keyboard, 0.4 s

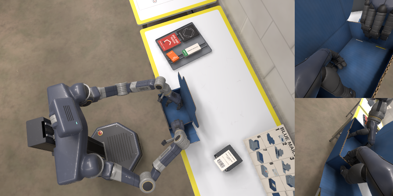R 31 1499 300, 9 100 2, -25 0 97, 0, tips 19 53 117, 22 66 123, 4 65 121, -13 79 122, -28 80 109. L 24 1531 462, -10 95 -28, -97 -3 25, 63, tips 14 4 124, 20 -74 125, 4 -73 126, -15 -72 120, -27 -76 109. Base. Camera 2353, -10 94 33, 99 10 0

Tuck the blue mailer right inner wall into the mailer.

R> f1 w1 z22 thumb -8 -45 22 index 0 16 1 middle -1 13 -1 ring 0 2 0 little 0 3 0 L> z2 middle 0 -2 -1 ring 8 1 0
